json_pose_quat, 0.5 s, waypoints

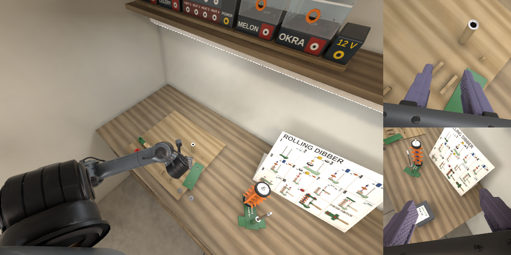R 542 -398 553, 30 66 -69, 94 -10 32, 94. L 359 389 108, 35 43 -83, 78 -63 1, 44. Base. Camera 200 63 839, 32 52 -79, 85 -53 0
{"right": {"position": [0.542, -0.398, 0.553], "rotation": [0.134, -0.641, -0.658, -0.372], "gripper": 0.094}, "left": {"position": [0.359, 0.389, 0.108], "rotation": [0.124, -0.862, -0.415, -0.265], "gripper": 0.044}, "base": [0.000, 0.000, 0.000]}

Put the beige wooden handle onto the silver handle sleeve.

{"left": {"position": [0.277, 0.554, 0.090], "rotation": [0.165, -0.722, -0.645, -0.186]}}
